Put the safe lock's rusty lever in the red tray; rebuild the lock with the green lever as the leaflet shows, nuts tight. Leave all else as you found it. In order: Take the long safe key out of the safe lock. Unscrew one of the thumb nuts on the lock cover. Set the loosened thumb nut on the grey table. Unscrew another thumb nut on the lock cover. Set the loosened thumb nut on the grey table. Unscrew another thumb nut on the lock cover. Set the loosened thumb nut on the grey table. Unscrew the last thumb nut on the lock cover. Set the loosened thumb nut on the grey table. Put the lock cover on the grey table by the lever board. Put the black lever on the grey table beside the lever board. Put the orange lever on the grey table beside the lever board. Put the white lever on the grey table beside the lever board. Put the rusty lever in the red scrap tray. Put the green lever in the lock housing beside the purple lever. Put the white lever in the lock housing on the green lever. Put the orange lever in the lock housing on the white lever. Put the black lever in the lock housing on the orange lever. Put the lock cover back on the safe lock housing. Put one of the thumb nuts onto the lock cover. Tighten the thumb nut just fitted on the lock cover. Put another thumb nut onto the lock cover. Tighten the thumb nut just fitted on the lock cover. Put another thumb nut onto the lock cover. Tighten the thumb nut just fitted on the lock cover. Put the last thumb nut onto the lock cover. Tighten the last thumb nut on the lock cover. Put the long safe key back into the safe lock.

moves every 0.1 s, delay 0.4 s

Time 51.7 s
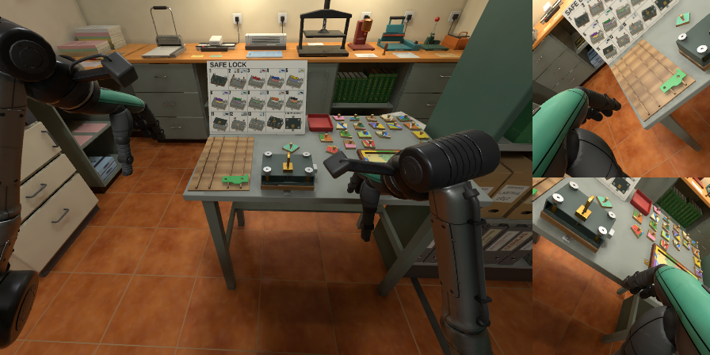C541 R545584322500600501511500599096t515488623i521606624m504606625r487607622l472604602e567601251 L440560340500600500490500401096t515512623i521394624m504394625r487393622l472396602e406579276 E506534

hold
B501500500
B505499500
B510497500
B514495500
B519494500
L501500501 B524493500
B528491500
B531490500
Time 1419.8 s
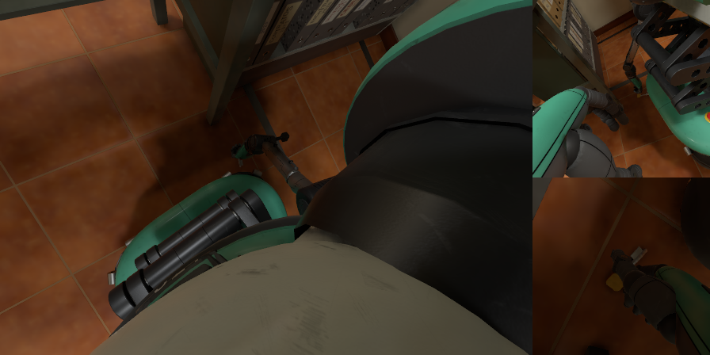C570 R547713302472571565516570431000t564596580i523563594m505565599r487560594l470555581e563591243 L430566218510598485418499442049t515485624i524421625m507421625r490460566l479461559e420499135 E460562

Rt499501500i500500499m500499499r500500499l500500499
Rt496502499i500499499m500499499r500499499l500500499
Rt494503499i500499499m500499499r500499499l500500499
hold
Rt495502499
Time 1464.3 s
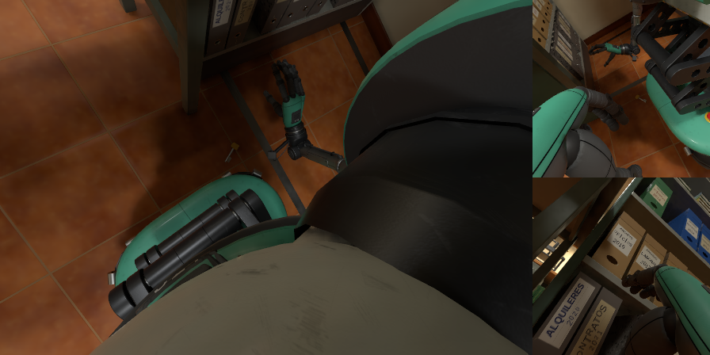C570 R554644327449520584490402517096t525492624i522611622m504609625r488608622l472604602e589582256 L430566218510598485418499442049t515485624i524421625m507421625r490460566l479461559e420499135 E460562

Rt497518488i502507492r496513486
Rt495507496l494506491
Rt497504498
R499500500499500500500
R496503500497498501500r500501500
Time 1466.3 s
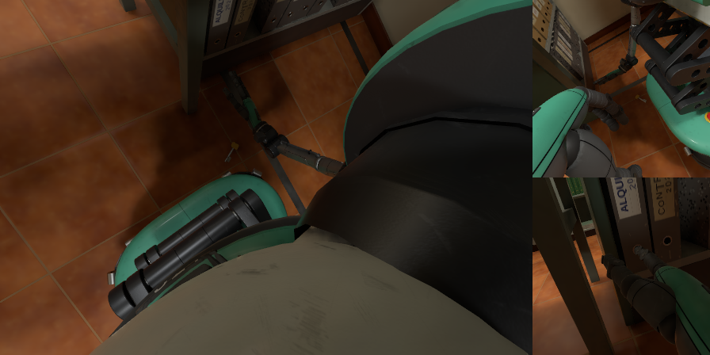C570 R524686316419557511508494599049t569588587i534646593m505657598r477648593l451624582e580587257 L430566218510598485418499442049t515485624i524421625m507421625r490460566l479461559e420498135 E460562

R500527485469522493500
R503523486474522491500
R505519487478521491500e491503501
R506514490482519491500e494502504
R508510493487516491500e495502503
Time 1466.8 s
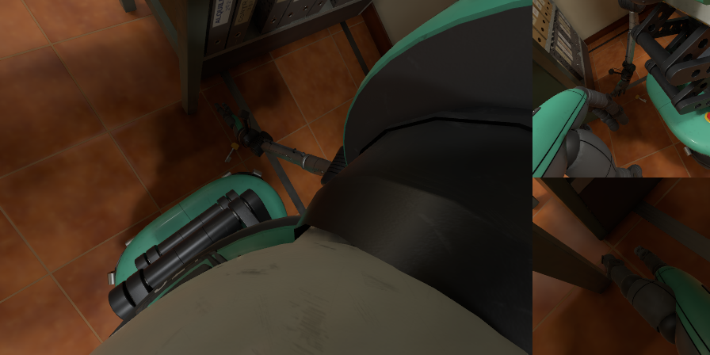C570 R519704306420561496539556573049t568588587i534646593m505657598r477648593l451624582e575589257 L430566218510598485418499442049t515485624i524421625m507421625r490460566l479461559e420499135 E460562

R506507493490513493500e495501501
R505505496494510494500e496501501
R503503498496506496500
R502501499
hold
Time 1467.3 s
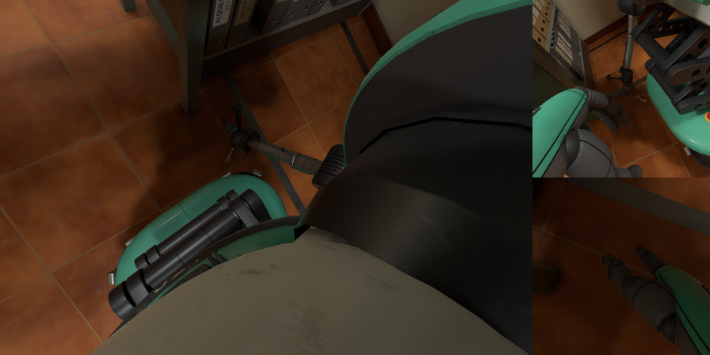C570 R523711301430571502567565536049t568588587i534646593m505657598r477648593l451624582e571590258 L430566218510598485418499442049t515485624i524421625m507421625r490460566l479461559e420499135 E460562

hold
hold
R500505499
R499510499
R498513499
R498512500
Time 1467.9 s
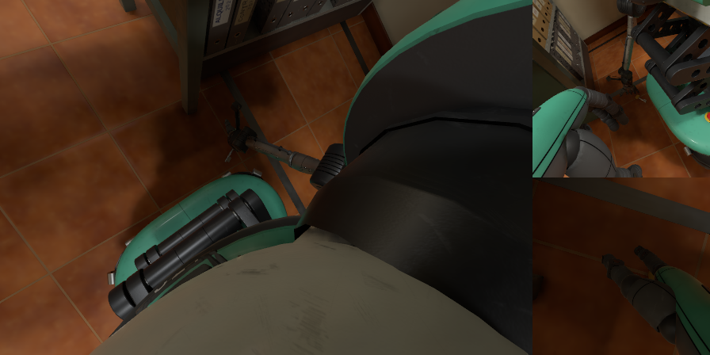C570 R524712300432574503571564530049t568588587i534646593m505657598r477648593l451624582e571590258 L430566218510598485418499442049t515485624i524421625m507421625r490460566l479461559e420498135 E460562

R499510500
R499507500
R500505499
R500504500
hold
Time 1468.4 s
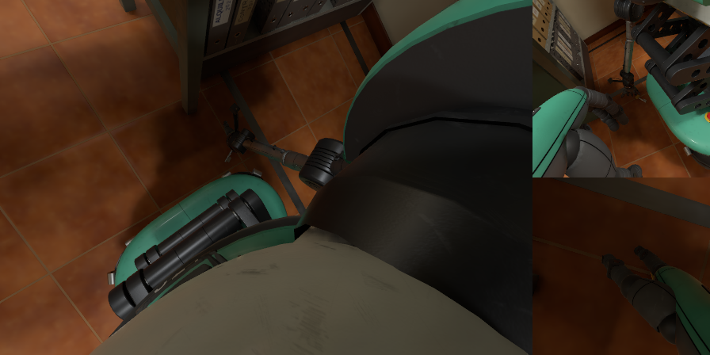C570 R524718300432574503571564531049t568588587i534646593m505657598r477648593l451624582e563592262 L430566218510598485418499442049t515485624i524421625m507421625r490460566l479461559e420498135 E460562

hold
hold
Ri500497503m500498503r500497503l500498503
Ri500495506m500495506r501495506l501496505
hold
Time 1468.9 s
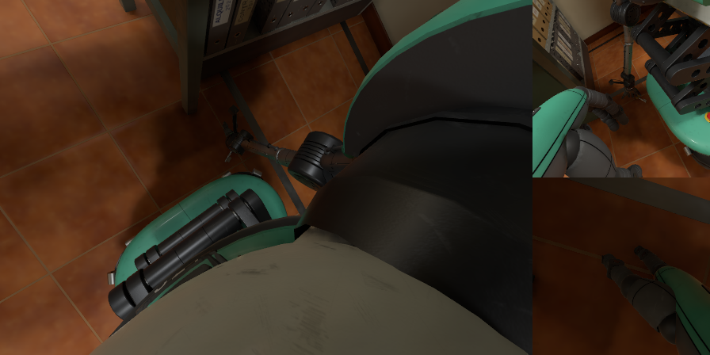C570 R523720300433574503571564531049t568588587i534646593m505657598r477648593l451624582e560592263 L430566218510598485418499442049t515485624i524421625m507421625r490460566l479461559e420498135 E460562

Rr500496505
Ri500499502r500499502
Rt499501499i499498502m500499501r500498502l500499501
Rt498502499i499497503m500497503r500497503l500498502
Rt497502499i499495504m500494506r500494506l501496504
Rt497502499i499491508m500489510r501491510l502493506
